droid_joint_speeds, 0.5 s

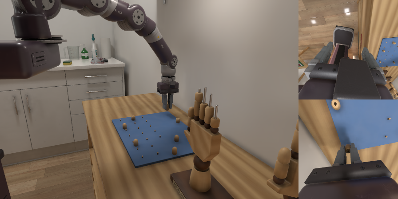R joints 54 84 10 43 1 43 -68, 371 -611 53, 0 1 -100, -24 97 1, 18. L joints -39 18 34 96 0 33 39, 348 -48 275, 0 0 -100, 0 -100 0, 94. Torso joints 841. Base. Camera -555 -450 394, 95 -7 -31, -8 -100 0

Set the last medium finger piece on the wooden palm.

[0.30, -0.84, 0.36, 0.78, 0.00, -0.31, -0.30, 1.00, 0.00, 0.00, 0.00, 0.00, 0.00, 0.00, 0.00, 0.00, 0.000, 0.000, 0.000, 0.000]
